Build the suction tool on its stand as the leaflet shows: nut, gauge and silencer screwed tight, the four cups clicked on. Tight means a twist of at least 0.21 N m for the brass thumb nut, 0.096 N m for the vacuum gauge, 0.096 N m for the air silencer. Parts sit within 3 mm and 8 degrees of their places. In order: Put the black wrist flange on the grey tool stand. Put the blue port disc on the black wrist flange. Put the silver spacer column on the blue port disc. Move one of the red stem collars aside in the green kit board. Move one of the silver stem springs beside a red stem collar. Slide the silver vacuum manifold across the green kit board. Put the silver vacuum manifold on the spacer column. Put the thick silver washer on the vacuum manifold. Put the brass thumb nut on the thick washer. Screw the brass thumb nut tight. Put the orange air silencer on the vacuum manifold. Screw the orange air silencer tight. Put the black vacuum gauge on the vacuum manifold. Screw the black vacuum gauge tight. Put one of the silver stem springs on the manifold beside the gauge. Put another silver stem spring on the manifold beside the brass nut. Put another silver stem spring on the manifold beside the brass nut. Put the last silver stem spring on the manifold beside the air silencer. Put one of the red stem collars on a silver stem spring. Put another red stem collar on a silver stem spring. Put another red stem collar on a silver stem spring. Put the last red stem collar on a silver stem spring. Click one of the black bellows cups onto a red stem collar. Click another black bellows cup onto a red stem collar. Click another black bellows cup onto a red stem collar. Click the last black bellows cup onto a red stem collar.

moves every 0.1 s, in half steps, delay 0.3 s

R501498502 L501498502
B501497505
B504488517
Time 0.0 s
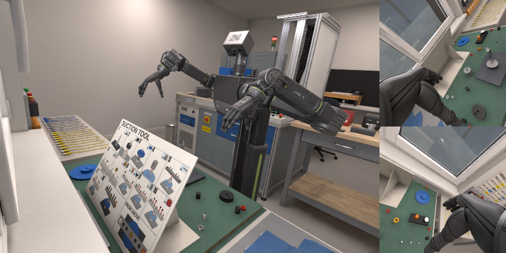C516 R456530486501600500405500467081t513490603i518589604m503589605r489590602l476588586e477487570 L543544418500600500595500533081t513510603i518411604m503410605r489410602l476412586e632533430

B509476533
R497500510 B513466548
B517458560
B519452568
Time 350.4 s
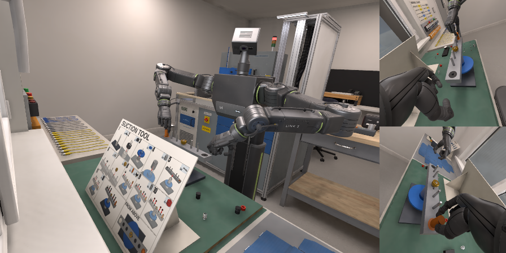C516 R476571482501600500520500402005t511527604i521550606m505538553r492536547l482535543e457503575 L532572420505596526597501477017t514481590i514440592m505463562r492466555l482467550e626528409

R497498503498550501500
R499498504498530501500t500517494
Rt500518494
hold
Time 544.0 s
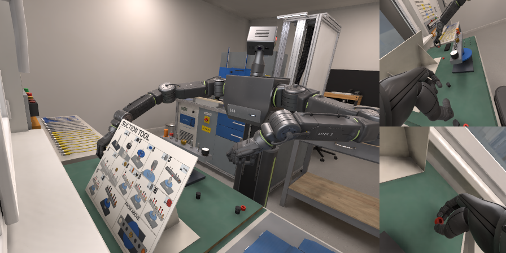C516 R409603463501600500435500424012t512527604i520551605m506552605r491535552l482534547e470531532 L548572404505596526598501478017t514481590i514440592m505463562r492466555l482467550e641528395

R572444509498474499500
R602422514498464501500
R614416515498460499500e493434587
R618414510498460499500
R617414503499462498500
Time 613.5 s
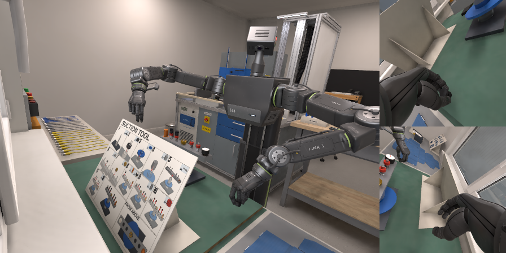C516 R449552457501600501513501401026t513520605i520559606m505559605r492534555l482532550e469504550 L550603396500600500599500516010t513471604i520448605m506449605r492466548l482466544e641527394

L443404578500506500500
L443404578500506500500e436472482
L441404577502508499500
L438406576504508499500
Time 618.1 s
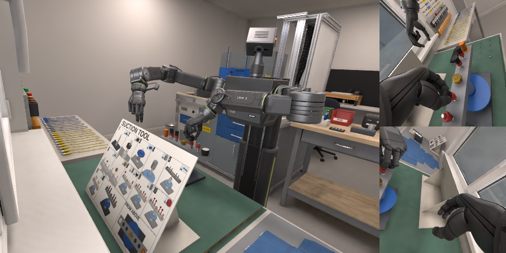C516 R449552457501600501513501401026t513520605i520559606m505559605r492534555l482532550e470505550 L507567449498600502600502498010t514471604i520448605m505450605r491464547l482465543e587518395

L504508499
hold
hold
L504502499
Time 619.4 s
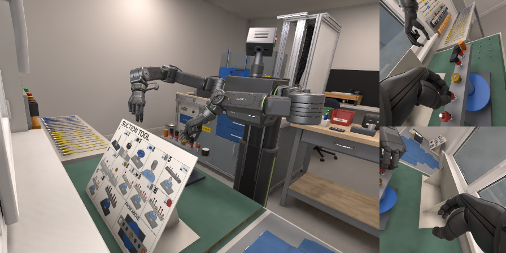C516 R449552457501600501513501401026t513520605i520559606m505559605r492534555l482532550e470505550 L507568449498600502600502498010t513470605i520448606m505449605r491464547l482465543e587518395

Li499504499r500501502l501501502
Lt499496499m500503499r500501502
Lr500501502l501501502
Lt499497499m500503499r500500502
Lt500498499i500502499m500501499r500500501
Lt500500501i500501500m500501500r500500499l500499499
Lt500501500i500499500m500499500
Lt500502500i500498500m500498500
Lt500503500i500498500m500498500
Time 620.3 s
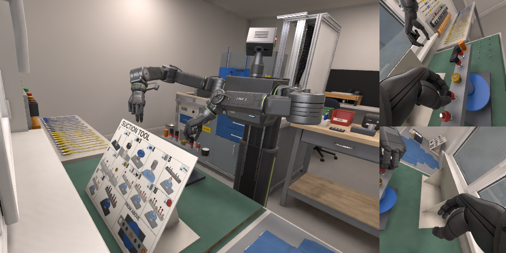C516 R449552457501600501513501401026t513520605i520559606m505559605r492534555l482532550e470505550 L508568449498600502600502498011t513471605i520447606m505448606r491465550l482467546e587518395

Lt500503500i500497500m500497500
Lt500508500i499494500m500494500r500500502l500501502
Lt500506499i499496499m500496499r500502503
Li499499499l500501503
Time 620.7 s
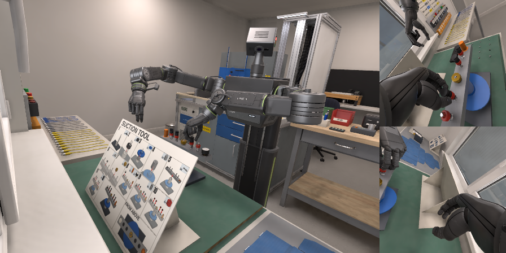C516 R449552457501600501513501401026t513520605i520559606m505559605r492534555l482532550e470505550 L508567449498600502600502498016t513474605i521444606m505446606r491465549l482466545e587518395

Lr500501503l501501502
Li500501500l501501502
hold
Lr500500501l500500501
R502498501 Li500501500r500500501l500500501
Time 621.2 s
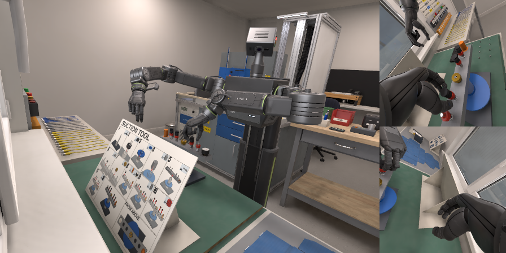C516 R449552457501600501513501401026t513520605i520559606m505559605r492534555l482532550e470505550 L508567449498600502600502499026t513480604i520440605m505441605r492467553l482467548e587518395

hold
Lr500499501l500500501
L502496501
L505476497
L511458491
L535452464497502497500
L559462435493502494500e577468478
L581474410492502492500
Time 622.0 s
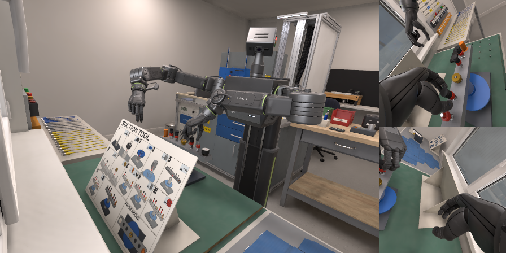C516 R449552457501600501513501401026t513520605i520559606m505559605r492534555l482532550e470505550 L508566448498600502600502498026t513480604i520442605m505441605r492466555l482468550e587518395

L592486399492500492500
L599502397498492493500
L602516400501482496500
L597534398502480499500
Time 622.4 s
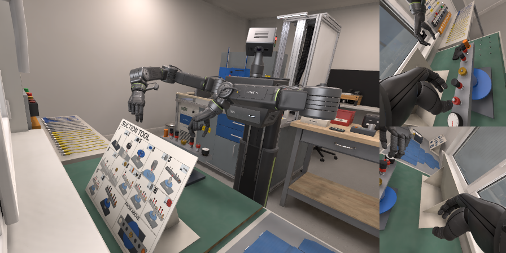C516 R449552457501600501513501401026t513520605i520559606m505559605r492534555l482532550e470505550 L515560440500600499600500498026t513480604i520442605m505441605r492466555l482467550e597513392

L589548396502484499500e630524509
L581560394502490501500
L575562392502494501500
L573564394501496502500
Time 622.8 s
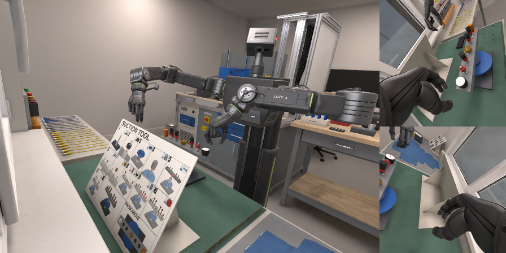C516 R449552457501600501513501401026t513520605i520559606m505559605r492534555l482532550e470505550 L529561425502600499600498503026t513480604i520442605m505441605r492466555l482467550e620515390

L573564394501496502500
L573564394
L573564394499496502500
L570564389499496502500
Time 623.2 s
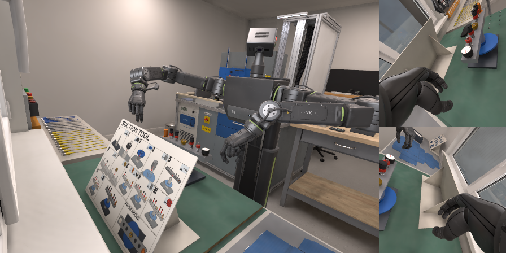C516 R449552457501600501513501401026t513520605i520559606m505559605r492534555l482532550e470505550 L543571405502600501600498509026t513480604i520442605m505441605r492466555l482467550e638519393

L569562386499496502500
L567560386499496502500
L564554397499496502500
L547538428
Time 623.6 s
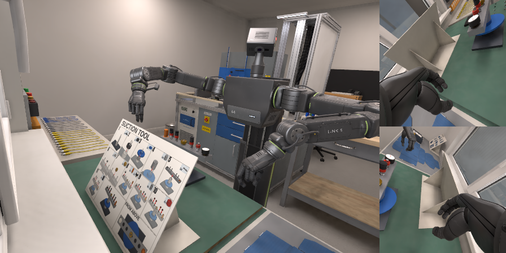C516 R449552457501600501513501401026t513520605i520559606m505559605r492534555l482532550e470505550 L554582388500600502599500511026t513480604i520442605m505441605r492466555l482467550e649522397

hold
hold
hold
hold
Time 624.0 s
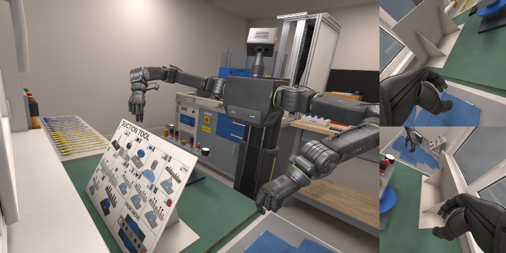C516 R449552457501600501513501401026t513520605i520559606m505559605r492534555l482532550e470505550 L564591370499600503599501513026t513480604i520442605m505441605r492466555l482467550e652524399

hold
hold
hold
L499498504
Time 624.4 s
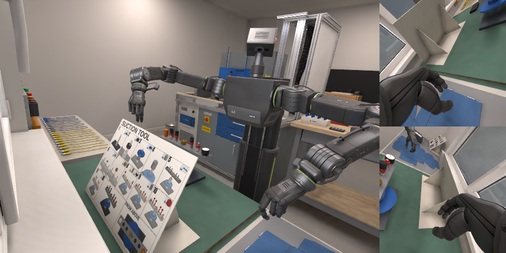C516 R449552457501600501513501401026t513520605i520559606m505559605r492534555l482532550e470505550 L565592369499600502599501513026t513480604i520442605m505441605r492466555l482467550e652524399

hold
hold
L499498502
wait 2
B499501498
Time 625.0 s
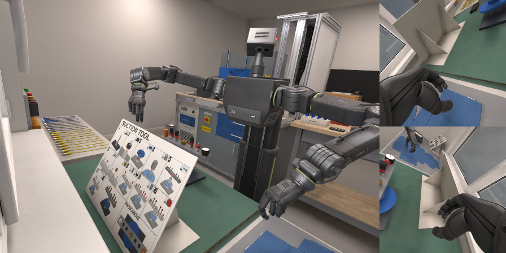C516 R449552457501600501513501401026t513520605i520559606m505559605r492534555l482532550e470505550 L565592369499600502599501513026t513480604i520442605m505441605r492466555l482467550e652524399

B498504493
B495508485
B493513476
B490517468
B488521461
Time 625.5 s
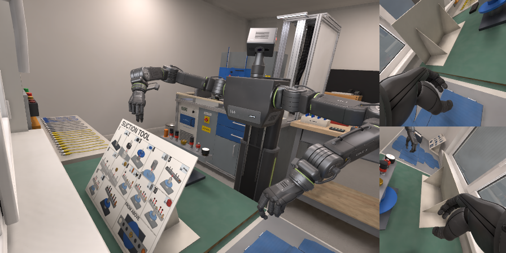C516 R449552459501600501512501401026t513520605i520559606m505559605r492534555l482532550e470505550 L564592369499600502599501512026t513480604i520442605m505441605r492466555l482467550e652524398

B486525453
B484530446
B482533439
B481536434
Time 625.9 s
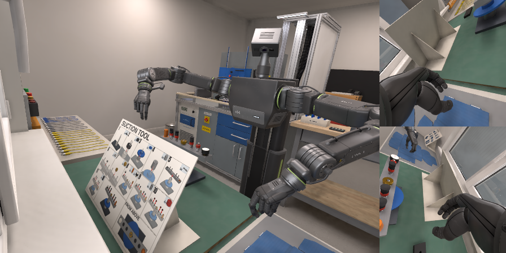C516 R452552468501600501504501400026t513520605i520559606m505559605r492534555l482532550e481505559 L559592370499600502600501503026t513480604i520442605m505441605r492466555l482467550e649524391

B480539429
B478542424
B477544420
B477546417
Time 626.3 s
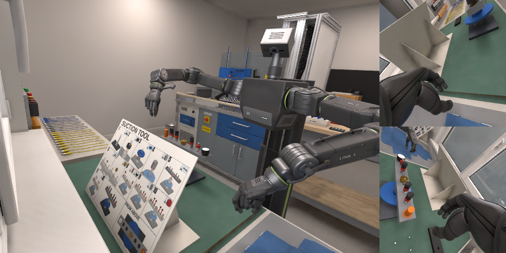C516 R461552490501600500484501401026t513520605i520559606m505559605r492534555l482532550e504505572 L547592373500600502599501484026t513480604i520442605m505441605r492466555l482467550e640524378

B476547415
B476548414
B476548413
B476548413
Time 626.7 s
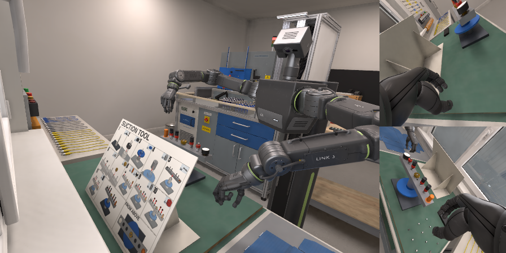C516 R478552514501600500461500408026t513520605i520559606m505559605r492534555l482532550e537505582 L534592379500600502592501461026t513480604i520442605m505441605r492466555l482467550e626524363

B476547414
B476546417
L502498501 B477544419
B478543422
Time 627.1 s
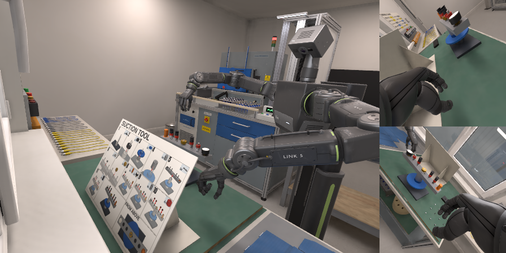C516 R501552534501600500440501420026t513520605i520559606m505559605r492534555l482532550e576505585 L521592390501600502580501439026t513480604i520442605m505441605r492466555l482467550e607524351

B479541427
B480538432
B482534437
B484531443
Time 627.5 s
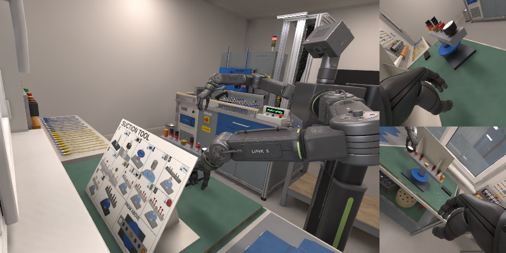C516 R523552545501600500424501434026t513520605i520559606m505559605r492534555l482532550e611505579 L514592400501600502566501424026t513480604i520442605m505441605r492466555l482467550e587524344

B485527450
B487523457
B490519465
B492515473
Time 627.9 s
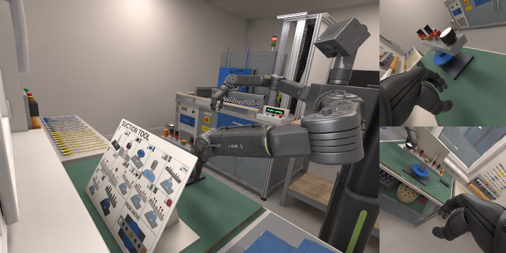C516 R547552552501600500413501451026t513520605i520559606m505559605r492534555l482532550e638505569 L508592412501600501549501413026t513480604i520442605m505441605r492466555l482467550e570524342

B494510481
B496505489
hold
hold
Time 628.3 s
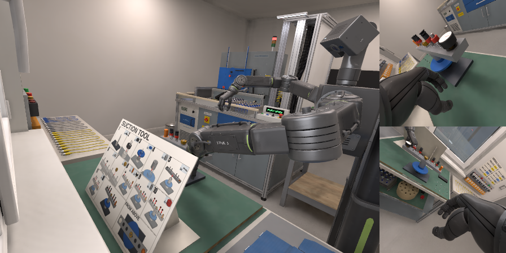C516 R557552553501600500409501459026t513520605i520559606m505559605r492534555l482532550e652505561 L507592417502600501541501409026t513480604i520442605m505441605r492466555l482467550e560524342

hold
hold
hold
hold
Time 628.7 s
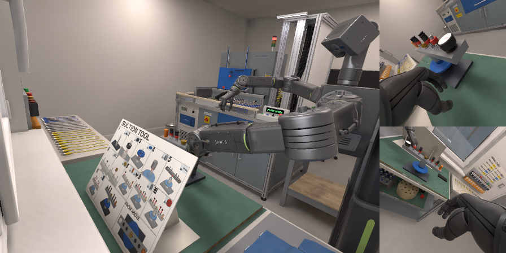C516 R560552554501600500408501461026t513520605i520559606m505559605r492534555l482532550e655505559 L507592419502600501539501408026t513480604i520442605m505441605r492466555l482467550e559524343

hold
hold
Re496492501 L490458491498496501500t500502500i500498500m500498500e501480496
L478418482495494505500
L468382474494492507500
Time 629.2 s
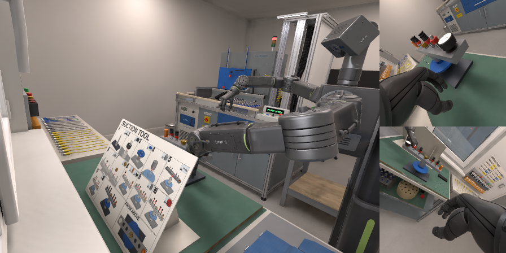C516 R560552554501600500408501461026t513520605i520559606m505559605r492534555l482532550e655505559 L507592418502600501539501408026t513480604i520442605m505441605r492466555l482467550e559524343

L464370471492490506500
L460364470492490506500
L458364472492488506500
L457366474492490508500
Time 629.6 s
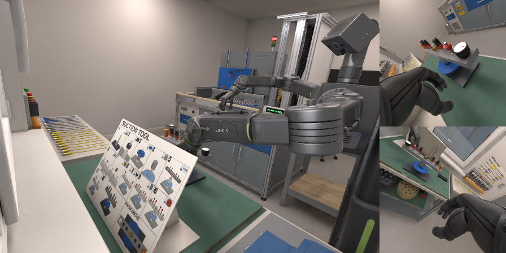C516 R560552554501600500408501461026t513520605i520559606m505559605r492534555l482532550e655504559 L503580416499600499542499409030t513482604i520440605m505439605r492466555l482467550e560521341

L459370470492490508500
L452378456489492509500
L442390438486492513500
L434418415481496517500
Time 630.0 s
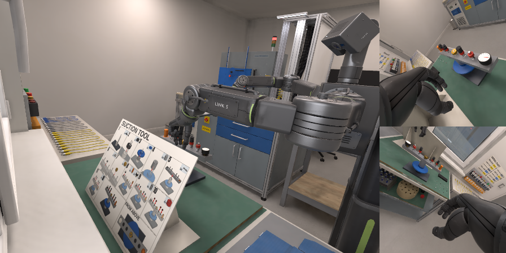C516 R560552554501600500408501461026t513520605i520559606m505559605r492534555l482532550e655504559 L495558411496600494548497412030t513482604i520440605m505439605r492466555l482467550e561517341

L433448398478500521500
L432476386475502522500
L432492379475504524500
L429500381472504526500e501494502
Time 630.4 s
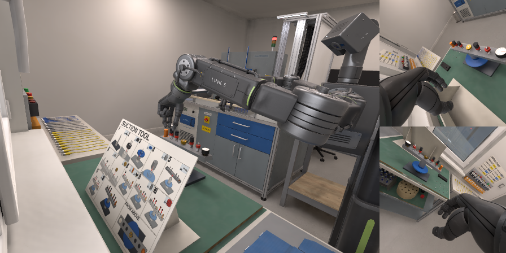C516 R560552554501600500408501461026t513520605i520559606m505559605r492534555l482532550e655504559 L485541400489598486551494414030t513482604i520440605m505439605r492466555l482467550e558514343

L429504381472504526500
L433508382472504526500
L437518381475504524500
L453542383478504521500
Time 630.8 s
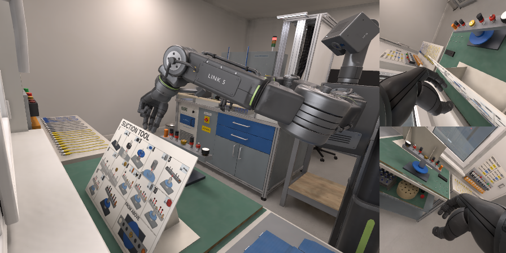C516 R560552554501600500408501461026t513520605i520559606m505559605r492534555l482532550e655504559 L473539381476594474550489414030t513482604i520440605m505439605r492466555l482467550e559514343

L470570390481504517500
L494598407
L512616427
L525626440498502501500
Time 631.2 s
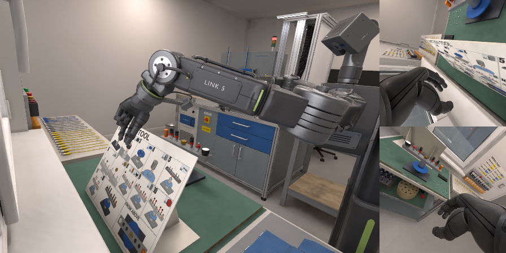C516 R560552554501600500408501461026t513520605i520559606m505559605r492534555l482532550e655504559 L463543361465586463550484415030t513482604i520440605m505439605r492466555l482467550e559514343

L531630448501502498500
L532632451503502497500
L532632453
L532630453503502497500
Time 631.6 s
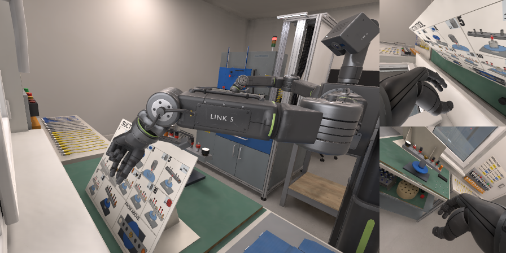C516 R560552554501600500408501461026t513520605i520559606m505559605r492534555l482532550e655504559 L463562349461583460549482415030t513482604i520440605m505439605r492466555l482467550e563518339

L531624455
L526608459502502499500
L520590466502500499500
L511564476
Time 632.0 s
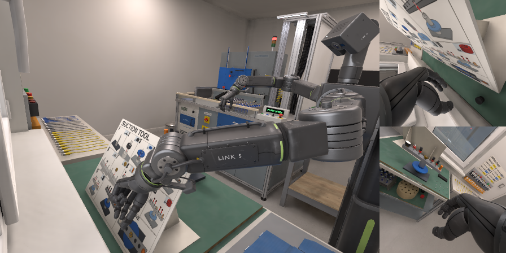C516 R560552554501600500408501461026t513520605i520559606m505559605r492534555l482532550e655504559 L467581342463584462548482414030t513482604i520440605m505439605r492466555l482467550e565521337

L503542482
L500522492
hold
hold
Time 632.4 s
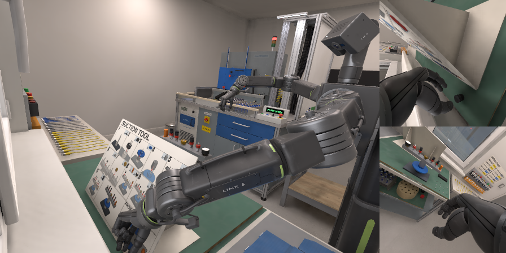C516 R560552554501600500408501461026t513520605i520559606m505559605r492534555l482532550e655504559 L471599336463586463548483414030t513482604i520440605m505439605r492466555l482467550e563525339

hold
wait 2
L493512494
L486526490
L481536486
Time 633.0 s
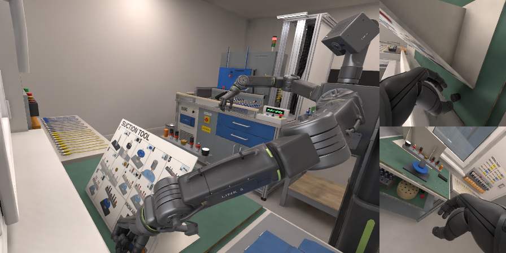C516 R560552554501600500408501461026t513520605i520559606m505559605r492534555l482532550e655504559 L470601335464586463548483414030t513482604i520440605m505439605r492466555l482467550e562526340

L481540486
L488532490
L495524495
L501516498
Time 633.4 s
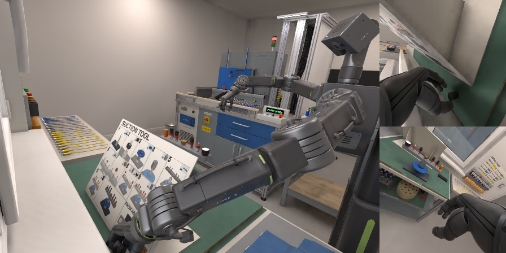C516 R560552554501600500408501461026t513520605i520559606m505559605r492534555l482532550e655504559 L468604334464586463547483414030t513482604i520440605m505439605r492466555l482467550e559530344

L502512499
L502508499
hold
hold
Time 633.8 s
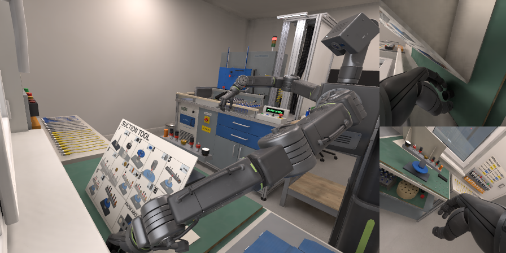C516 R560552554501600500408501461026t513520605i520559606m505559605r492534555l482532550e655504559 L466609332464586463548483414030t513482604i520440605m505439605r492466555l482467550e555537350

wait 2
L504502499t500495500i501503500m500504500
L506502500
Li501503500m500504500
Lt500496500i501504500m500504500
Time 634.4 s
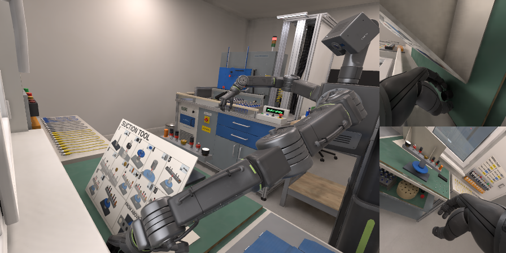C516 R560552554501600500408501461026t513520605i520559606m505559605r492534555l482532550e655504559 L466610333463586464548484414030t513482604i519440605m505439605r492466555l482467550e554538352

Lm500504500
Lt500497500i500504500m500504500
Lt500497500i500504500m500504500
Lt500497500i500504500m500505500
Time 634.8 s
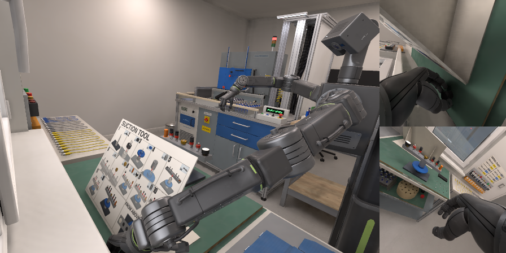C516 R560552554501600500408501461026t513520605i520559606m505559605r492534555l482532550e655504559 L466610333463586464548484414021t513477604i520442605m505444605r492466555l482467550e555538351

Lt500501500i500505500m500499500
L503500497i500505500m500499500
L503494497i500505500
L505484497i501505500
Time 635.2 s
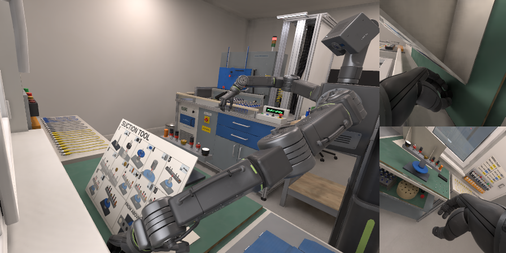C516 R560552554501600500408501461026t513520605i520559606m505559605r492534555l482532550e655504559 L467610333463586464548484414016t513474605i519445605m505448605r492466555l482467550e555538351

L508474502t500495499i500502499m500503499
L512468510t500494499r500500498l500499498
L515466512l501500498
L515468512i500501499r500500497l501500498
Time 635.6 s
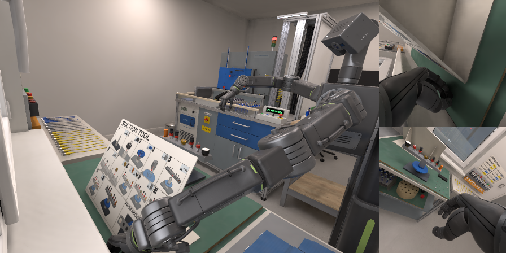C516 R560552554501600500408501461026t513520605i520559606m505559605r492534555l482532550e655504559 L467610332464586463548483414015t513476604i520450606m505447605r492466555l482467550e555537350

L512476508l500500498
hold
Lm500503499r500499498
hold
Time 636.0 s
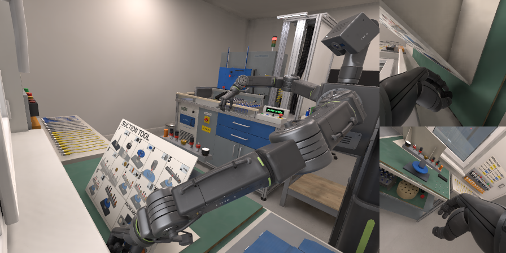C516 R560552554501600500408501461026t513520605i520559606m505559605r492534555l482532550e655504559 L468605334464585463548483414013t513474604i520450605m505448605r492466553l482467548e558531344

hold
L500458521501504502500
L498418539501508504500
L495388555503510505500
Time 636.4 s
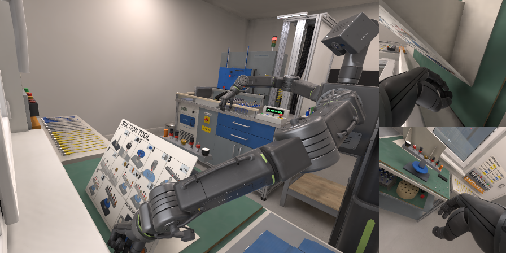C516 R560552554501600500408501461026t513520605i520559606m505559605r492534555l482532550e655504559 L469603334464586463548483414013t513474604i520450604m505448605r492465551l482467547e560529343

L496378559503512505500
L494376560503512505500
L491372562502514507500l500499499
L493370562504512507500
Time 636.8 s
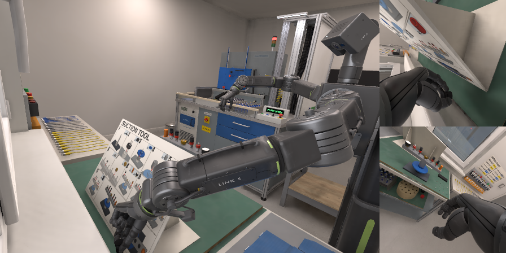C516 R560552554501600500408501461026t513520605i520559606m505559605r492534555l482532550e655504559 L468592340461585465544485412013t513474604i520450604m505448605r492465551l482467547e562524339

L493368562504512507500t500495499
L493368562505512505500
L493368564503514505500
L493372571503516505500
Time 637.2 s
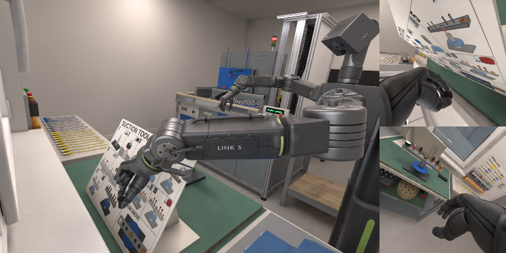C516 R560552554501600500408501461026t513520605i520559606m505559605r492534555l482532550e655504559 L466571350455584470539488409013t513474604i520450604m505448605r492465551l482466546e566520336

L497380578503518505500
L509400589504524501500
L521424603503530497500
L533450615502536494500
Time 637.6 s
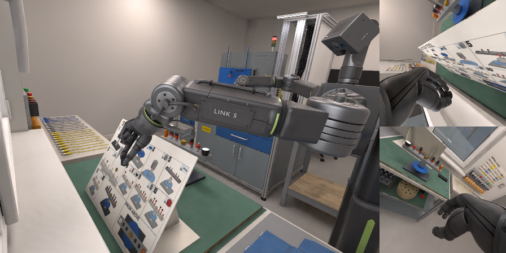C516 R560552554501600500408501461026t513520605i520559606m505559605r492534555l482532550e655504559 L464550361451583475531490406012t513474604i520450604m505448605r492465551l482466546e564518337

L543470622501540490500
L548480625501542490500
L554486629501542488500
L557490632501542488500
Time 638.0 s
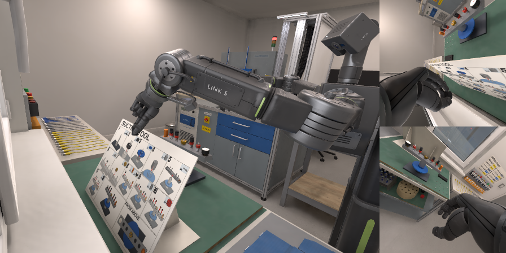C516 R560552554501600500408501461026t513520605i520559606m505559605r492534555l482532550e655504559 L467538379449584485515491402012t513474604i520450604m505448605r492465551l482466546e560516341

L561496631499542487500
L566508628499538489500
L572520622498530491500
L579538613498520493500e486508515
